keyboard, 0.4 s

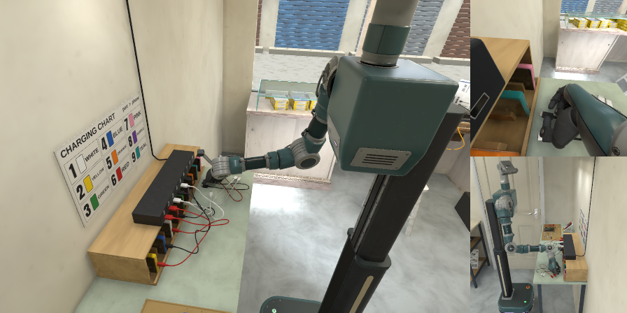R -108 731 930, -52 85 11, 36 10 93, 7, tips 18 31 106, 18 63 108, 6 43 74, -10 40 66, -21 39 60. Base. Camera 731, 2 54 84, 100 -3 0

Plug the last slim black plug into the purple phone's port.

> d2 f3 w10 i3 e9 l2 little 0 -1 0
